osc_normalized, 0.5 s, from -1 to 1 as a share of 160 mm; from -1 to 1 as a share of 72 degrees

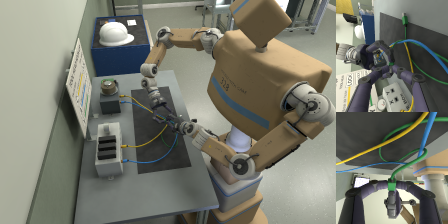R 287 -246 94, -3 83 -56, -100 -3 2, 10, tips 0 -14 129, 0 13 130. L 286 -229 111, 11 -88 -46, -5 46 -89, 3, tips 0 8 146, 0 -12 146. Base. Camera 696 582 975, -34 -67 -66, -89 46 -1

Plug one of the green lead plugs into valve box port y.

[0.057, -0.078, -0.036, -0.025, 0.002, -0.071, 1.00, 0.000, 0.000, 0.000, 0.000, 0.000, 0.000, -0.024, 0.329, 0.159, -0.004, 0.004, 0.000, 0.41, 0.000, 0.153, 0.012, 0.000, -0.135, 0.019, 0.000, 0.000, 0.000]
